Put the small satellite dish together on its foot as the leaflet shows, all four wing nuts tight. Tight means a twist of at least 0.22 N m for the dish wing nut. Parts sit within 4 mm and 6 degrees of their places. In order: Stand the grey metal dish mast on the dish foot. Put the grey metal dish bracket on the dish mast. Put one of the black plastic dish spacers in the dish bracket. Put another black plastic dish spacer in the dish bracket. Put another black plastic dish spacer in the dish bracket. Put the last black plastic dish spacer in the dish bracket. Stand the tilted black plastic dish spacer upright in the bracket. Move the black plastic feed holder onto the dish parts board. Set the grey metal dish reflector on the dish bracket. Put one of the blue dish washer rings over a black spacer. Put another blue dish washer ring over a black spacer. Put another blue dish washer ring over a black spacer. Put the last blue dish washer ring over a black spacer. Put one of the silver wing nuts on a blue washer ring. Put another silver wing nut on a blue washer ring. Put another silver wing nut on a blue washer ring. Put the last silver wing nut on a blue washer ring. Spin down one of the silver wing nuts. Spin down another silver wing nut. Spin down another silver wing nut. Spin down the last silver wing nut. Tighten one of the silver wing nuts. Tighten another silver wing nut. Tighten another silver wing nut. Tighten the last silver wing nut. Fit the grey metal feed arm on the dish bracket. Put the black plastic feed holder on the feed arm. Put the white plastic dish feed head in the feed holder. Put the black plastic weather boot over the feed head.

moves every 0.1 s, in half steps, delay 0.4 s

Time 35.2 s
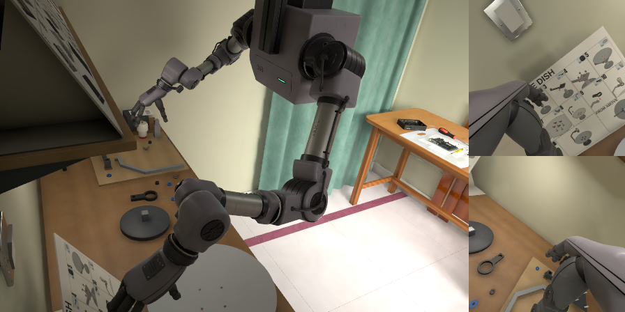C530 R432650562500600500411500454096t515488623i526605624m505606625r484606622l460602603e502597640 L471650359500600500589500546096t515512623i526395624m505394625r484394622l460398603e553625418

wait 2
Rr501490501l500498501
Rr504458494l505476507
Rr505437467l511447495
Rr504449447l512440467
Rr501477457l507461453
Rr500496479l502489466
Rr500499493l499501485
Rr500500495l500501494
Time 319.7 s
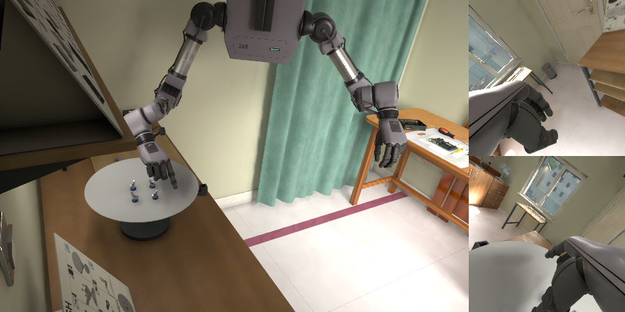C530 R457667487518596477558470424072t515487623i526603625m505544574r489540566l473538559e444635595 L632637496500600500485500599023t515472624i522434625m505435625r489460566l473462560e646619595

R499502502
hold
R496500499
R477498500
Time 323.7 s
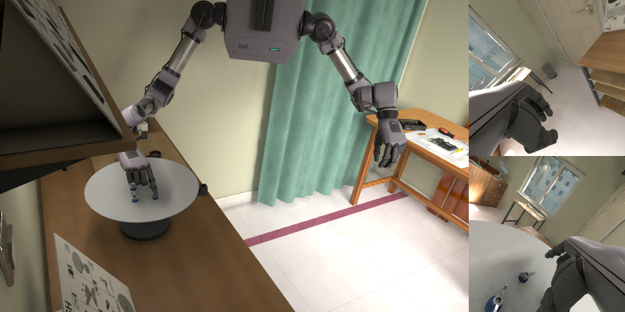C530 R444669478518596477558471424077t517482620i526603625m505544574r489540566l473538559e437629586 L632637496500600500485500599023t515472624i522434625m505435625r489460566l473462560e646619595

R476500542t495501500
R500502545t496495499
R519504539t497490498
R535506520
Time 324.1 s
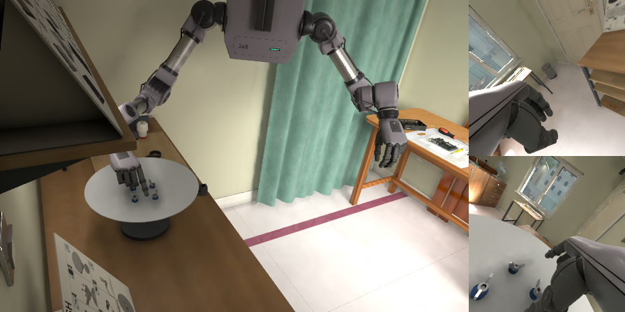C530 R436669477518595476558470424063t519496625i526603625m505544574r489540566l473538559e434626582 L633637496500600500485500599023t515472624i522434625m505435625r489460566l473462560e646619595

R545506500t502489498
R537504475
R522498457t501495499
R500498455t501495500
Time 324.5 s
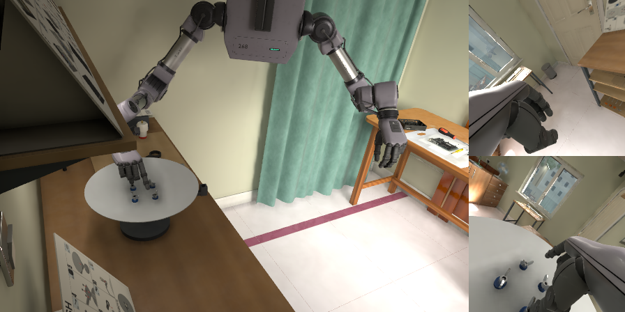C530 R437668484518595476558470424056t513502625i526603625m505544574r489540566l473538559e430626591 L632637496500600500485500599023t515472624i522434625m505435625r489460566l473462560e646619595

R481500465
R463500484
R454500502t497499499
R459500525t496498499
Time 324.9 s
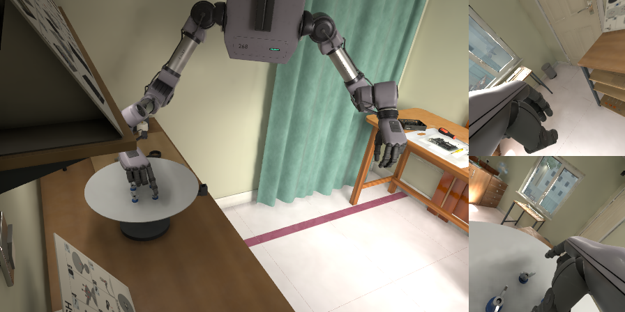C530 R444669477518595477558470424068t516490623i526603625m505544574r489540566l473538559e438629584 L632637496500600500485500599023t515472624i522434625m505435625r489460566l473462560e646619595

R471500543t496496499
R494502549t497493498
R515502544t499494498
R534502523t501496498
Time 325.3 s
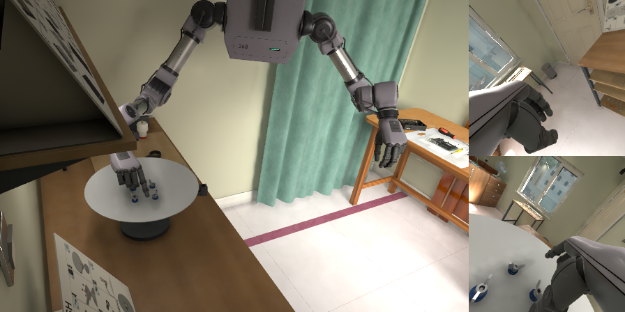C530 R436669477518595476558470424066t516493624i526603625m505544574r489540566l473538559e433626583 L632637496500600500485500599023t515472624i522434625m505435625r489460566l473462560e646619595

R545500500t502500500
R541498475t502502501
R527498461
R506498455
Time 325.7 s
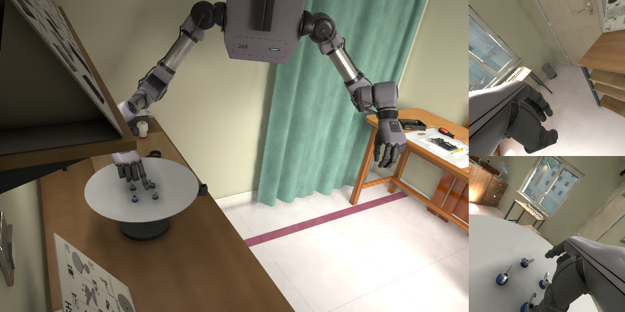C530 R437669485518596476558471424073t513486622i526603625m505544574r489540566l473538559e430626591 L632637496500600500485500599023t515472624i522434625m505435625r489460566l473462560e646619595

R486498458
R466498477
R455498496t498502501
R458500521
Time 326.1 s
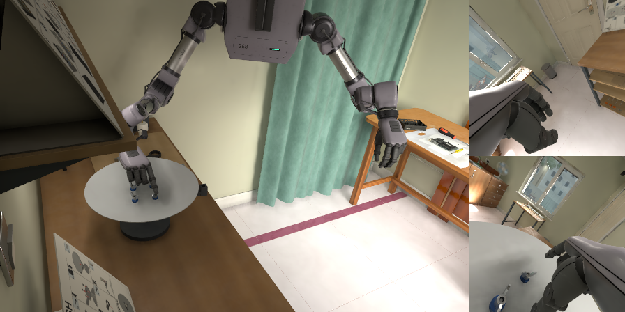C530 R444669479518595476558470424071t515487623i526603625m505544574r489540566l473538559e437629587 L632637496500600500485500599023t515472624i522434625m505435625r489460566l473462560e646619595

R469502537t496498499
R489504547
R507506545t497492497
R529504526t500493498
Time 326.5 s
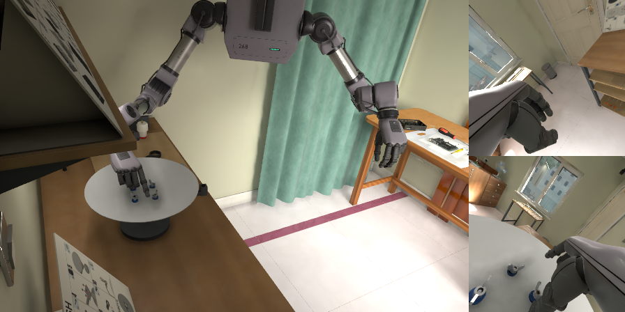C530 R436669476518595476558470424066t517492625i526603625m505544574r489540566l473538559e434626582 L632637496500600500485500599023t515472624i522434625m505435625r489460566l473462560e646619595

R538500506t502493498
R529486496t504496499
R507476498t505500500
R481478495t505503501
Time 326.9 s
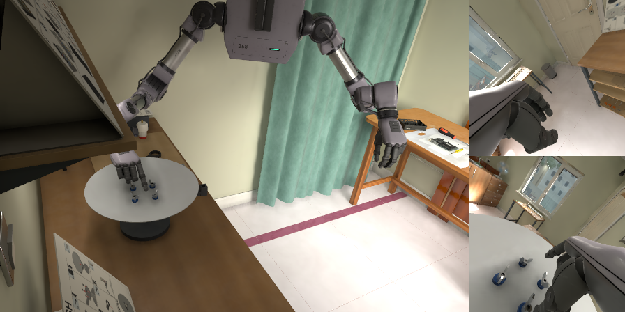C530 R436669484517596476558471424069t511490623i526603625m505544574r489540566l473538559e430626590 L632637496500600500485500599023t515472624i522434625m505435625r489460566l473462560e646619595

R467490490t501503501
R474496490t500503501
hold
hold
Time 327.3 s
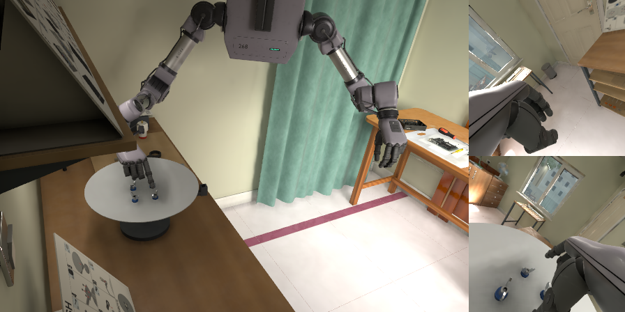C530 R440666484518596476558470424074t515484621i526603625m505544574r489540566l473538559e432628591 L632637496500600500485500599023t515472624i522434625m505435625r489460566l473462560e646619595

hold
hold
hold
hold
